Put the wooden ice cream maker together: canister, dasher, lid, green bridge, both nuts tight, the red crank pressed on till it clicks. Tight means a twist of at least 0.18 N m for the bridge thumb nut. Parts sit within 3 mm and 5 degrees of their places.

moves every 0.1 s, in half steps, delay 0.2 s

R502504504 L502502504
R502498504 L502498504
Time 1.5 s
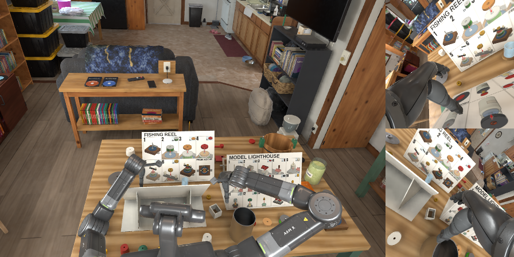C536 R547732452500600500482500598096t515488623i521606624m504606625r487607622l472604602e616671384 L448744477500600500518500402096t515512623i521394624m504394625r487393622l472396602e414743408

R501486503e494468487 L502486504e493496489
R502470501e490448485 L503470502e499482486
R502456501e487430483 L503454502e502466480
R502448501500500500500e487426483 L502448501e501458482
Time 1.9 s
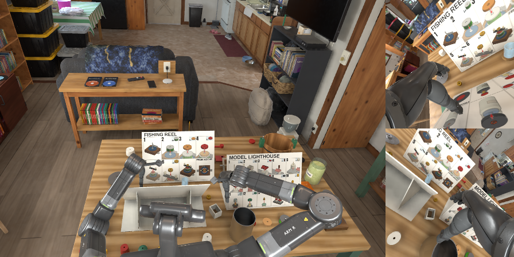C536 R547730452500600500482500598096t515488623i521606624m504606625r487607622l472604602e616670383 L448742477500600500518500402096t515512623i521394624m504394625r487393622l472396602e414743408

R502446504e487426483 L500446504e500456484
R501450505e489430484 L501452505e499458483
R501456505e490434485 L501458505e497462482
R500460504e491436488 L503462507e493464481
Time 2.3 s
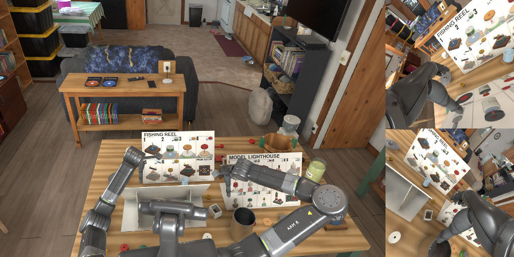C536 R548720451500600501482499598096t515488623i521606624m504606625r487607622l472604602e615658381 L448731477500600500518500402096t515512623i521394624m504394625r487393622l472396602e417734407

R501460503e491436488 L503460507e494464482
R502458504e491436488 L501458505e494464482
R501456505e491434488 L502456504e493462484
R501460505e493438489 L502460504e491466483
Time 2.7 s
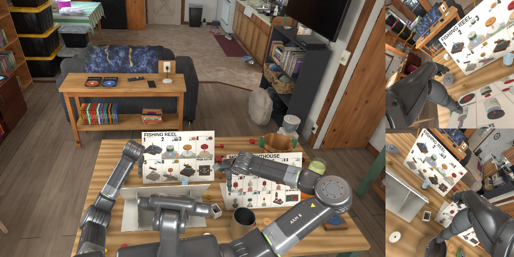C536 R547711451500600500482500598096t515488623i521606624m504606625r487607622l472604602e613648381 L448723477500600500518500402096t515512623i521394624m504394625r487393622l472396602e419725405

R501462505e493440489 L501464505e491468483
R501460505e493438489 L501462505e493468484
R501460505e493438489 L503460507e492466486
R502458504e493438489 L503458507e494466487
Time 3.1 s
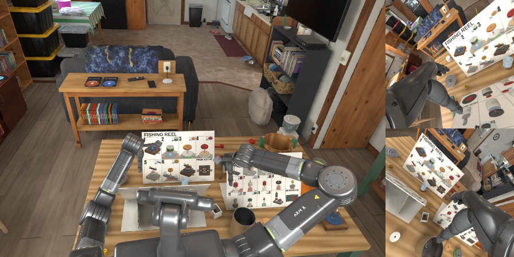C536 R547703451500600501482499598096t515488623i521606624m504606625r487607622l472604602e612638381 L448715477500600500518500402096t515512623i521394624m504394625r487393622l472396602e421716404

R502464504e494440491 L503466507e495472485
R501474505e494446494 L501476505e494482482
R501490505e494464494 L501490505e493498484
hold
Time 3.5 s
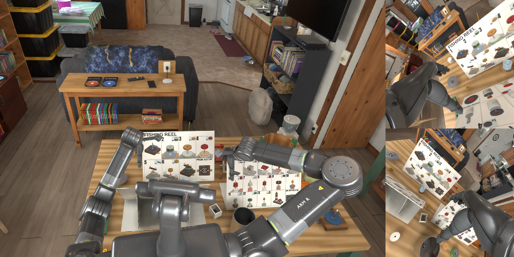C536 R547695451500600501482499598096t515488623i521606624m504606625r487607622l472604602e612629380 L448707477500600500518500402096t515512623i521394624m504394625r487393622l472396602e423708403

hold
hold
hold
hold
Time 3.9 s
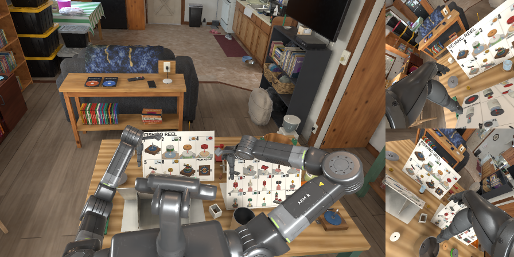C536 R547694452500600501482500598096t515488623i521606624m504606625r487607622l472604602e612626381 L448706477500600500518500402096t515512623i521394624m504394625r487393622l472396602e424706402

Rt500499500i500501500
Rt500494498i500507497m500504498r500502499
Rt500486492i500515491m500511493r500508496l500504497
Rt502480488i500519488m500517489r500516490l499511492
Rt500482487i500518487m500516488r500517488l499515488
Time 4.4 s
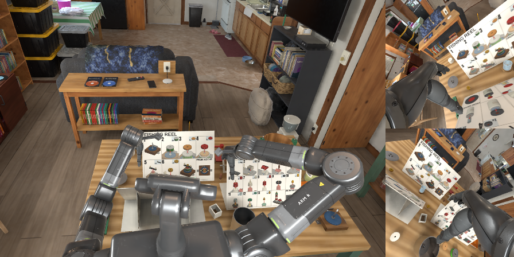C536 R547694452500600501482499598096t515485622i521608623m504609624r487608621l472605602e612626381 L448706477500600500518500402096t515512623i521394624m504394625r487393622l472396602e424706402

Rt499490491i500511490l498515486
Rt499496495i500506493m500508493r500507494
Rt500499497m500505496r500506495
Rl499504496
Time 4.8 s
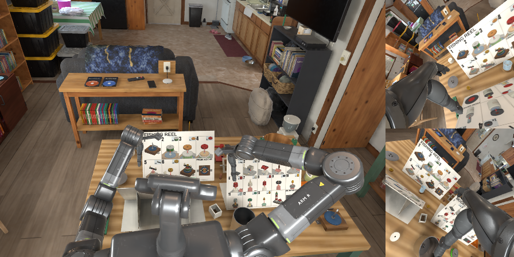C536 R547694452500600501482499598096t515465608i521628609m504626611r487626609l471619590e612626381 L448706477500600500518500402096t515512623i521394624m504394625r487393622l472396602e424706403

Rt500499499
R505500503l499504496
R515496502l499503496e510504483
R526492499499498497500e523518477
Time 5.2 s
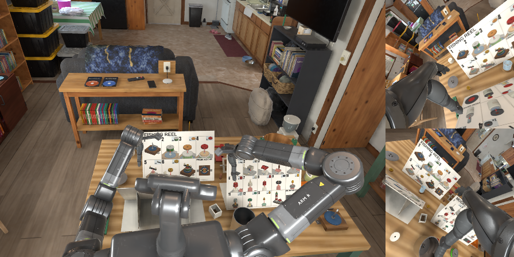C536 R547694452500600501482499598096t515464606i521630607m504630608r487631605l470622587e612626381 L448706477500600500518500402096t515512623i521394624m504394625r487393622l472396602e424706403

R535490496499496497500e534534471
R545490492499496497500e541548467
R549490488498494496500e547562465
R552492484498490496500e548580466
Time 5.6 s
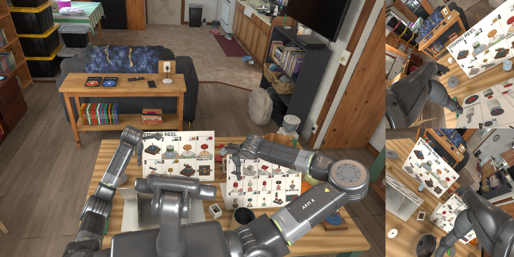C536 R552692450502600501480500598096t515464606i521630607m504630608r487631605l469625583e616630379 L448706477500600500518500402096t515512623i521394624m504394625r487393622l472396602e424706403

R552496480496488495500e545590469
R549502476495484497500e538600472
R545506471492482498500e532610477
R539512470492478498500
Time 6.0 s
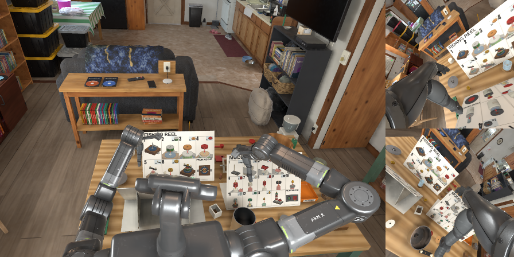C536 R562691446504600499475502597096t515464606i521630607m504630608r487631605l469625583e625646373 L448706477500600500518500402096t515512623i521394624m504394625r487393622l472396602e424706403

R532514470493474500500
R524518472493472500500
R514518476495472501500e495604504
R511518478496474500500e487590511
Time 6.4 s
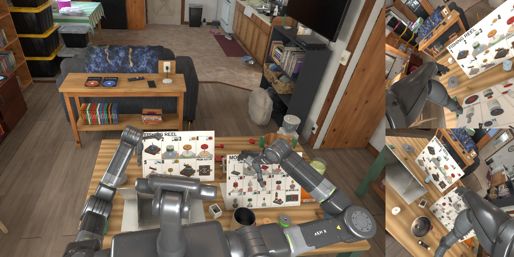C536 R569692440505600496460505592096t515464606i521630607m504630608r487631605l469625583e630669370 L448706477500600500518500402096t515512623i521394624m504394625r487393622l472396602e424706402

R506518483497476501500e483580513
R505514489497480501500e484558511
R502512492497486501500e488540509
R501506498497492501500e494522506
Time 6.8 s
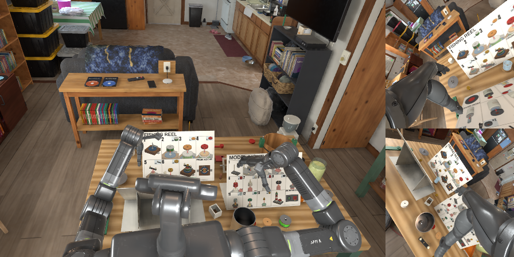C536 R571695435505600495445507584096t515464606i521630607m504630608r487631605l469625583e628687372 L448706477500600500518500402096t515512623i521394624m504394625r487393622l472396602e424706402

hold
hold
R502502504
hold
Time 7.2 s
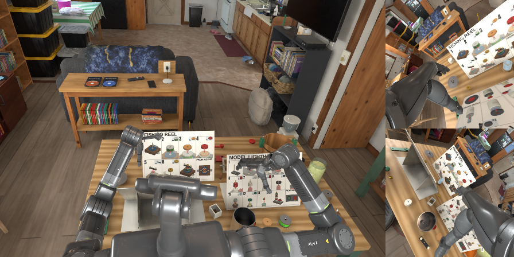C536 R571696434505600494441507581096t515464606i521630607m504630608r487631605l469625583e626693373 L448706477500600500518500402096t515512623i521394624m504394625r487393622l472396602e424706402

Rt500501501m500499501r500499501
R501512505500498500500t500506506i500494506m500494506r500493506l502496506
R502526504502496501500t500512510i500488510m500488510r500488510l503491510
R505552503502492501500t500511509i500487510m500488510r500488509
R508576502503488502500t500508506i500493505m500494504r500494504l501496504
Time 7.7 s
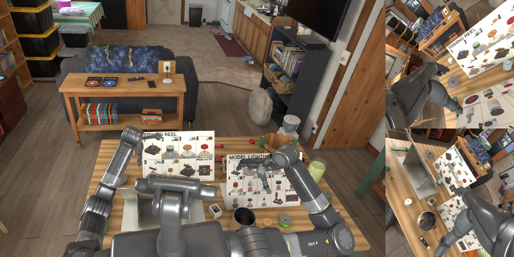C536 R571697434505600494441508580096t515467610i521627610m504627612r487627608l470622586e626693373 L448706477500600500518500402096t515512623i521394624m504394625r487393622l472396602e424706403

R510598503503482502500t500502502i500499501m500499500r500497502l500496503
R511612502503480502500t500501500i500496502m500498500
R513618501500478500500t500495496i500499501l500499501
R514618499498476499500t500500499m500498501l500500501
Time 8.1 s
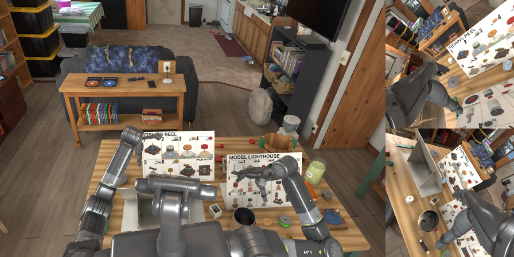C536 R572712433504600497434505575096t515477618i521617617m504618618r487618615l472614594e622707369 L448706477500600500518500402096t515512623i521394624m504394625r487393622l472396602e424706403

R513614498497476498500t500505502i500498501
R511610497497476498500t500515506i500492503m500497501
R510590499495480497500t500501501i500500499m500500501
R509566501497484498500
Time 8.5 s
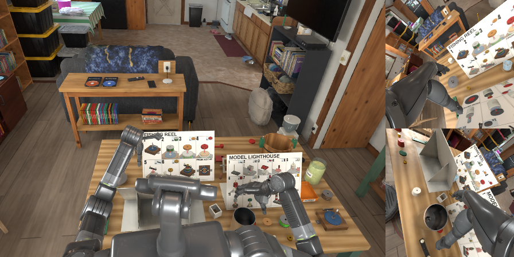C536 R574734432505600497423506564096t515478618i521614619m504616619r487617616l472614595e616719360 L448706477500600500518500402096t515512623i521394624m504394625r487393622l472396602e424706403

R505538503i500505498
R503520502498496499500
hold
hold
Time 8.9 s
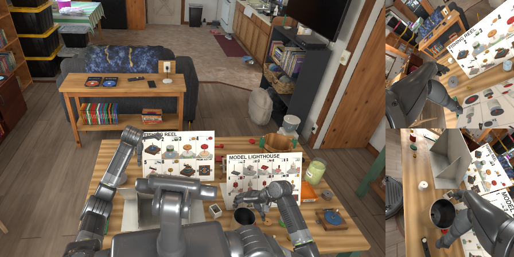C536 R576745432507600495418508557096t515478618i521616618m504616620r487617616l472614595e614722357 L448706477500600500518500402096t515512623i521394624m504394625r487393622l472396602e424706403

R501504505
R499506506
R495512509
R488520512
R486530512
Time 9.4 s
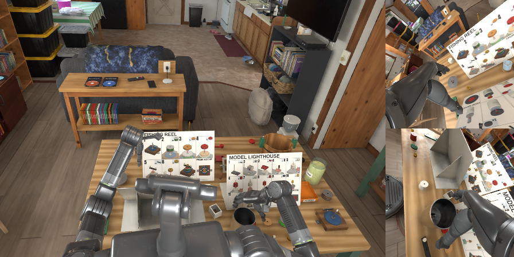C536 R576745432507600495418509556096t515478618i521616618m504616620r487617616l472614595e614722357 L448706477500600500518500402096t515512623i521394624m504394625r487393622l472396602e424706403

R487538511502500501500
R493542508
R497544505
R502542504
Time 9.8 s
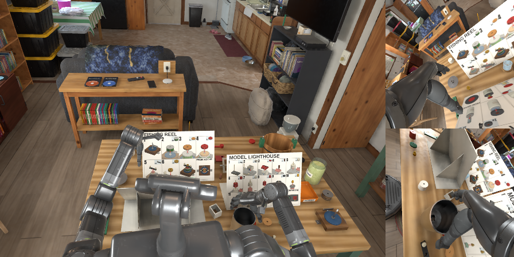C536 R573750433507600495418508556096t515478618i521616618m504616620r487617616l472614595e613724357 L448706477500600500518500402096t515512623i521394624m504394625r487393622l472396602e424706403

R502540504
R502532504
R501526503
hold
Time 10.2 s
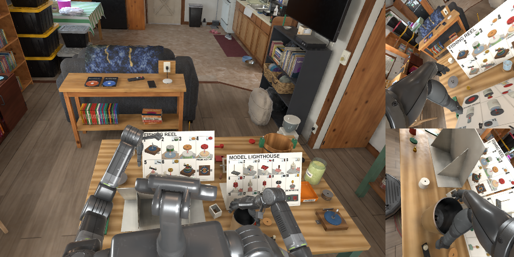C536 R573757433507600496418508556096t515478618i521616618m504616620r487617616l472614595e611726355 L448706477500600500518500402096t515512623i521394624m504394625r487393622l472396602e424706403

hold
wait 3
R503506507
R504508509
hold
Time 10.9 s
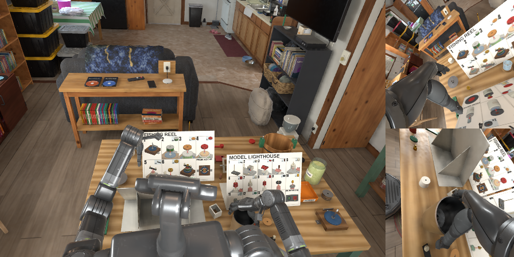C536 R573759433507600496418508556096t515478618i521616618m504616620r487617616l472614595e610727355 L448706477500600500518500402096t515512623i521394624m504394625r487393622l472396602e424706403

hold
hold
Rt497499499i500496502m500497503r500497503l497499501
Rt494503501i500488504m500488503r500487504l499493505
Rt496512506i501487505m500486503r499487504l498493506
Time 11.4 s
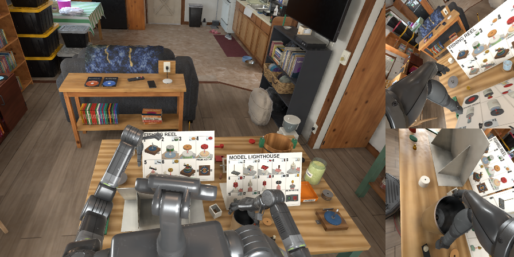C536 R573760434507600496418508556096t515478618i521616618m504616620r487617616l472614595e610727355 L448706477500600500518500402096t515512623i521394624m504394625r487393622l472396602e424706403

Rt499510505i501487504m500486502r499486504l498489507
Rt502515505i500486503m500488502r500486502l499489506
Rt504527506i500486503m500486501r500486502l500490505
Ri500486502m499486500r501486501l500497502
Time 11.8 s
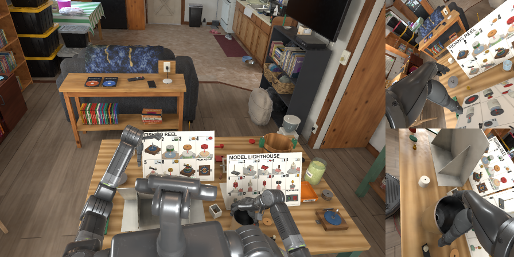C536 R573760434507600496418508556096t510482620i522604623m504604623r487603621l469605602e610727355 L448706477500600500518500402096t515512623i521394624m504394625r487393622l472396602e424706403

Ri500486502m499486500r501486500
Rl500501500
Rt499525505m500487500r501488500l501497501
Rl501497501
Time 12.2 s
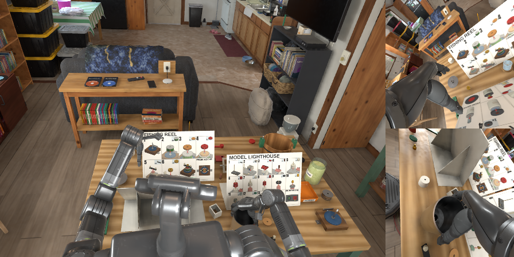C536 R573759434507600496418508556096t513485621i522601623m503601624r486594622l469595607e610727355 L448706477500600500518500402096t515512623i521394624m504394625r487393622l472396602e424706403

hold
hold
R502504501
R502500501
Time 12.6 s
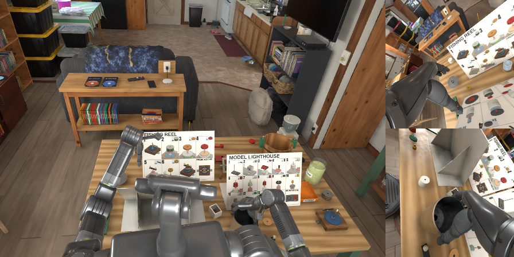C536 R573759434507600496418508556096t513484621i522601624m503600624r486593622l471589609e610727355 L448706477500600500518500402096t515512623i521394624m504394625r487393622l472396602e424706403

R501488503
R501472505
R501452505
R501438505
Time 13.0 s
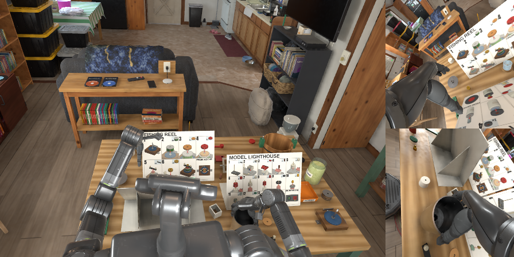C536 R573758433507600495418508556096t514484621i522601623m503600624r486593622l471589609e611726355 L448706477500600500518500402096t515512623i521394624m504394625r487393622l472396602e424706403

R502432504
R501428505
R500428507499504502500e513480517
R496426514500508500500e511480525
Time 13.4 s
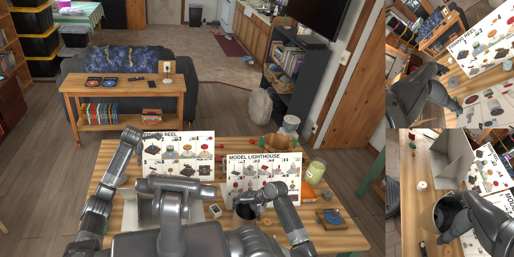C536 R573746434507600496418508556096t514484621i522601623m503600624r486592622l471590609e614723358 L448706477500600500518500402096t515512623i521394624m504394625r487393622l472396602e424706403

R490428524500518500500
R479426534500526500500
R468422537500534500500
R460416534500538500500
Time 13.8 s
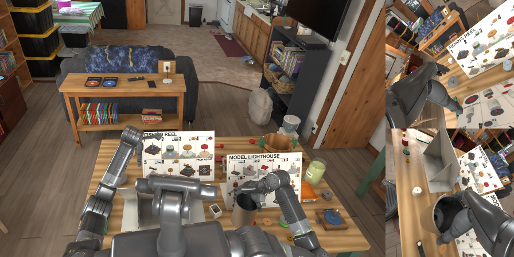C536 R571732436507600496422508562096t514484621i522601623m503600624r486592622l471590609e616718364 L448706477500600500518500402096t515512623i521394624m504394625r487393622l472396602e424706403

R455412529500540500500
R454408526500540500500e499448579
R455404529502540501500e485450591
R457402532502540501500e472448600
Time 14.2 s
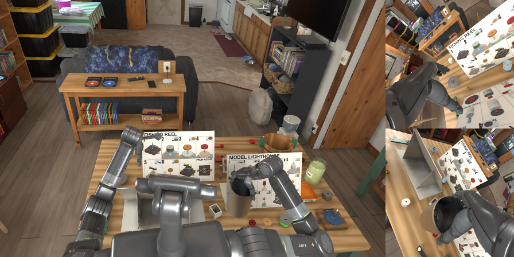C536 R563715442506600494440509580096t514484621i522601623m503600624r486592622l471590609e618710376 L448706477500600500518500402096t515512623i521394624m504394625r487393622l472396602e424706402

R461400537499538502500e469428601
R466398545499536502500e475410592
R474404550500532504500e474402578
R481412551501530503500e471408567
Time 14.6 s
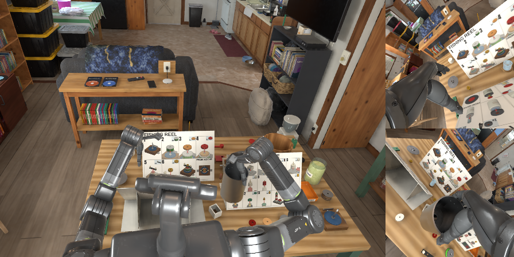C536 R555697447504600492462509592096t514484621i522601623m503600624r486592622l471590609e614700394 L448706477500600500518500402096t515512623i521394624m504394625r487393622l472396602e424706402

R489430542501522503500e475424548
R493454531501514503500e480442533
R497478517e491466515
R499492509
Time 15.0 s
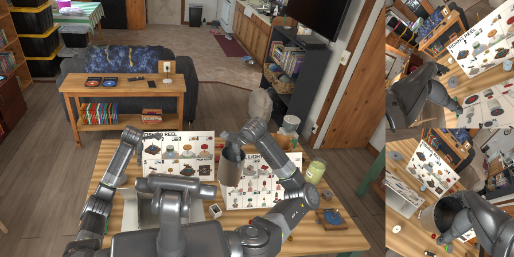C536 R551681455502600491479509597096t514484621i522601623m503600624r486592622l471591609e609684406 L448706477500600500518500402096t515512623i521394624m504394625r487393622l472396602e424706402

R502498504500500500500
R502502504
hold
B500498501
